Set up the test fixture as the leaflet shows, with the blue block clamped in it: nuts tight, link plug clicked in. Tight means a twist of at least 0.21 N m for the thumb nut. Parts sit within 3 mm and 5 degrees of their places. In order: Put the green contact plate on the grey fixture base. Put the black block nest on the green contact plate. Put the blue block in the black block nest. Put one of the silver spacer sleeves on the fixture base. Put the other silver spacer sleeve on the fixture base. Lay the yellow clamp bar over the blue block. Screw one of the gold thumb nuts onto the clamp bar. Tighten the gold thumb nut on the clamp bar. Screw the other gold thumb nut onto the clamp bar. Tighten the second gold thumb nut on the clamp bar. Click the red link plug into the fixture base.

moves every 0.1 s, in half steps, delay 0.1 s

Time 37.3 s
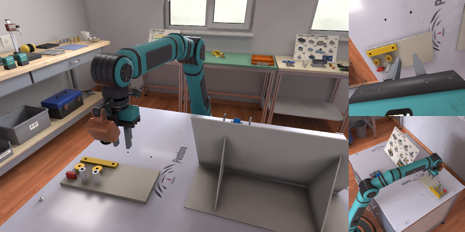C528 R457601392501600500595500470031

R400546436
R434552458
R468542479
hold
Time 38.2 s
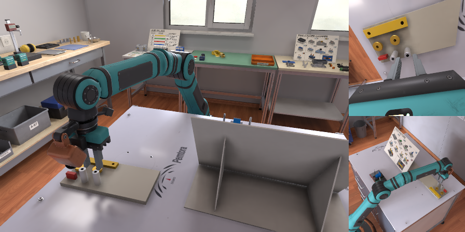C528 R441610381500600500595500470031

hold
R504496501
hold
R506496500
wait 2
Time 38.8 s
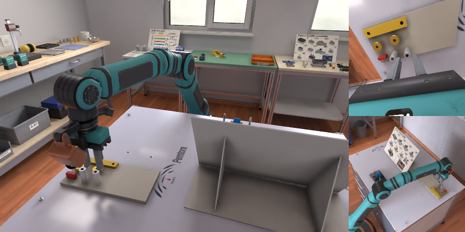C528 R441610381500600500595500470031

hold
hold
R501520504
R501540504
R501552504
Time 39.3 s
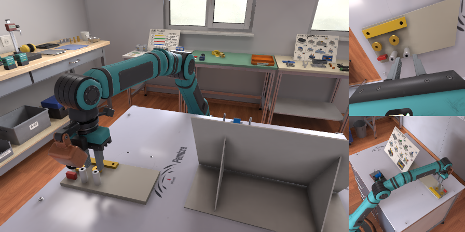C528 R441611381500600500595500470031

R503548501
R503532501
hold
hold
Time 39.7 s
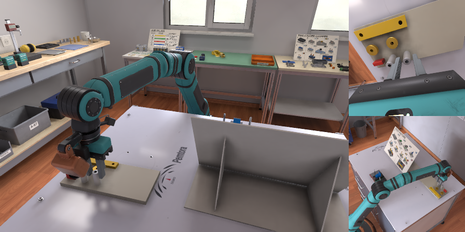C528 R441619381500600500595500470031

R503498501498500501478
hold
hold
R503496501500500500500
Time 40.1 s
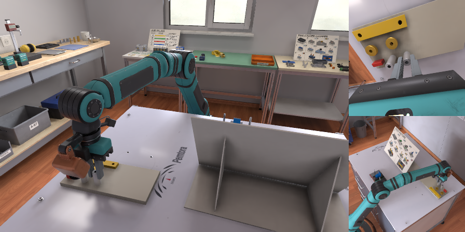C528 R441619381500600500595500470019

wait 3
R501470502
R503440503
R506398506
R519372513
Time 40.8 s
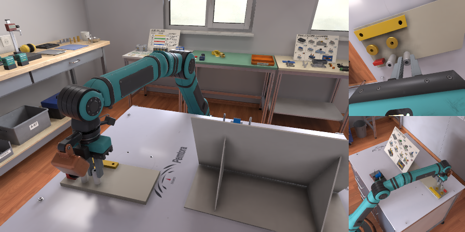C528 R441617381500600500595500470019

R545370530
R579388550
R613422571
R637452586
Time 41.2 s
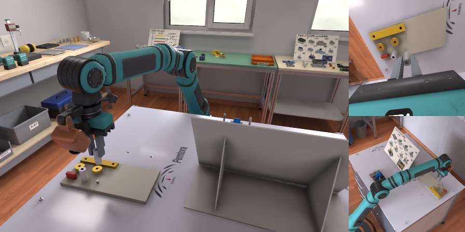C528 R446599384500600500595500469019

R650476595
R656488599
R657492599
R659494598
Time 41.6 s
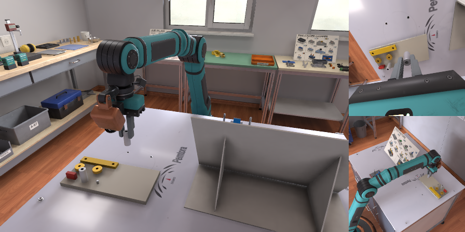C528 R467593397500600500595500470019

R661496596
R662498593
R663500591
R665502588
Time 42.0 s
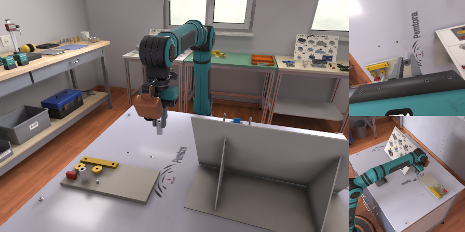C528 R491593411499600500595500470019

R665502584
R667502581
R667502581
R668502581
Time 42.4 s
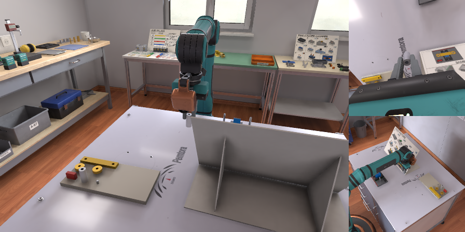C528 R515594424499600500595501470019

R668500579
R668498579
R667498577
R667498577
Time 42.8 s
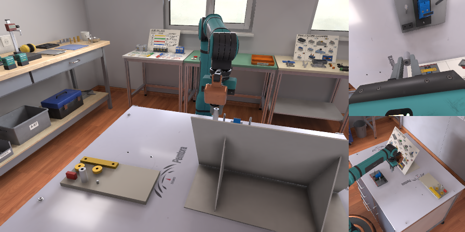C528 R541594436499600500595501470019

R665500575
R655504570
R626510559
R591520542
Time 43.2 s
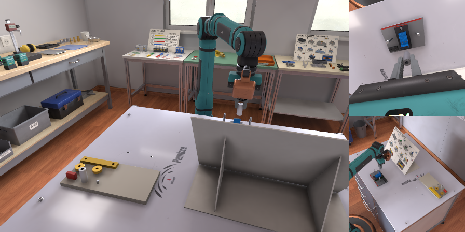C528 R565595447499600500595501470019

R554518525
hold
hold
hold
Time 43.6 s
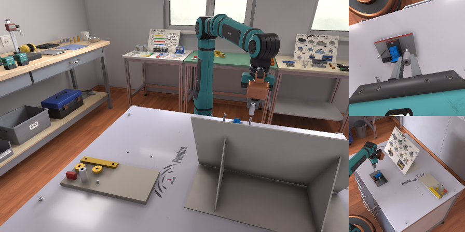C528 R577598452500600500595500470019

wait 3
R497496503
hold
hold
R497508503
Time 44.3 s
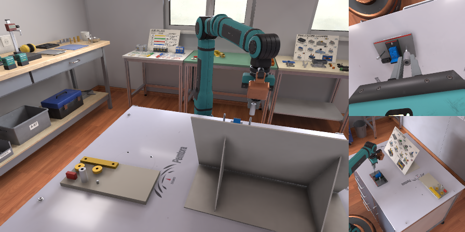C528 R577598452500600500595500470019

R497518503
R497524503
R499528503
R499538503
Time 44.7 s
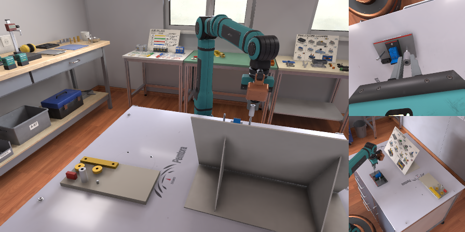C528 R577600452500600500595500470019

R499550503
R498566501
R499574503
R499574503
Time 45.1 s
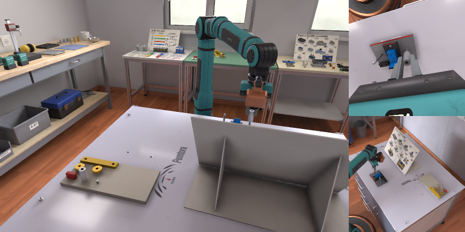C528 R577607452500600500595500470019

R499568503
R499546503
R499526503
hold
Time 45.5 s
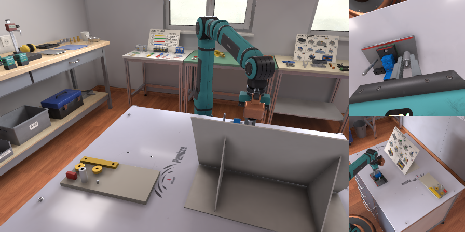C528 R577618452500600500595500470019

hold
hold
R499498503500500500510
R499498503500500500508
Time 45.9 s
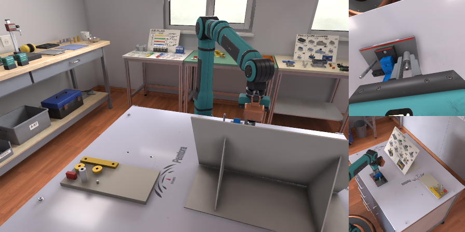C528 R577619452500600500595500470019

hold
hold
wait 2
R499468503
R496440501500500500505
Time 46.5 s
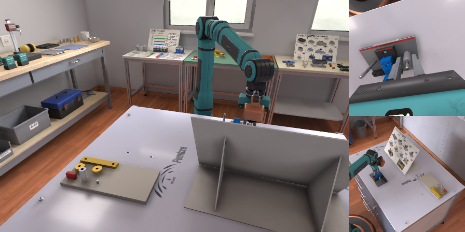C528 R577619452500600500595500470027

R484408495
R462396487
R421408471
R382430454
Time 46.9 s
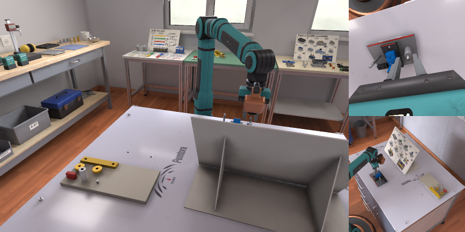C528 R575609451500600500595500470032

R349454441
R332470434
R322480431
R320484430
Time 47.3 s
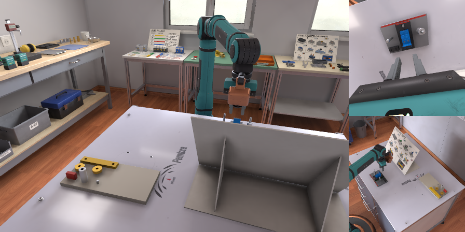C528 R556600443501600500595499470032

R319488428
R321490425
R320494423
R322498423
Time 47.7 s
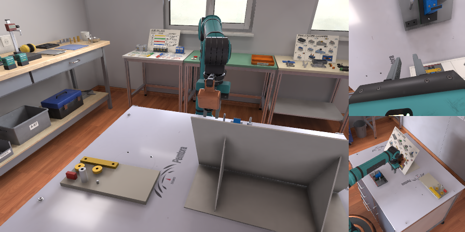C528 R530597432501600500595499470032

R321502421
R323506420
R324510418
R326514415
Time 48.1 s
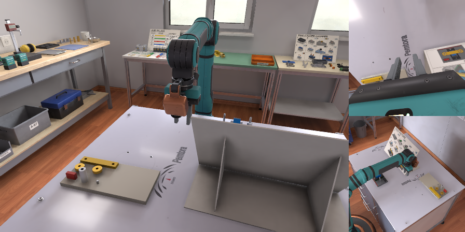C528 R503597420501600500595499469032

R328518415
R328518415
R328516415
R326514415
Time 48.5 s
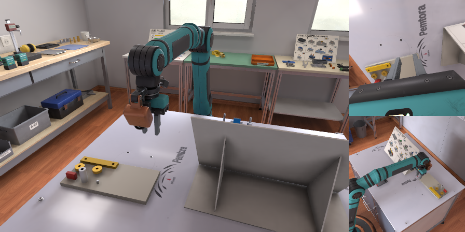C528 R477600407501600500595499469032

R326510415
R328510416
R336518420
R351530428
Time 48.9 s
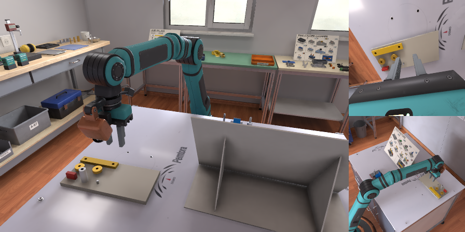C528 R451601394501600500595499470032

R387546448
R428552464
R464542484
hold
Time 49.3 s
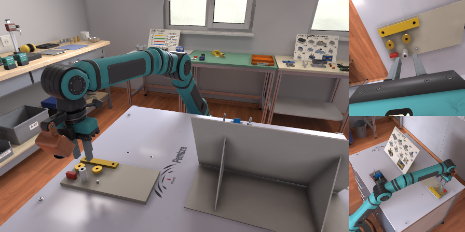C528 R431607385501600500595499470032

hold
R502502499
hold
hold
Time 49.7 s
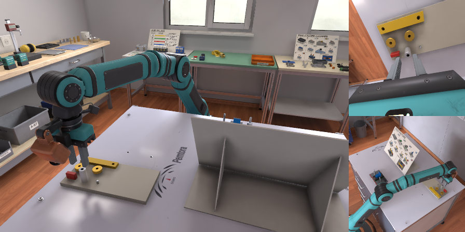C528 R429610384500600500595500470032

hold
hold
R504496501
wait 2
R506518500
R506538500
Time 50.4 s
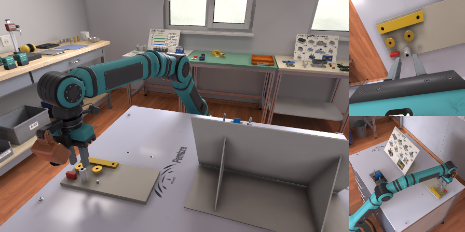C528 R430610384500600500595500470032

R506552500
R504548501
R503532503
hold
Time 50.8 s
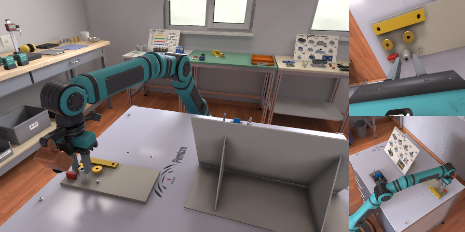C528 R430617384500600500595500470032

hold
R503498501500500500477
hold
hold
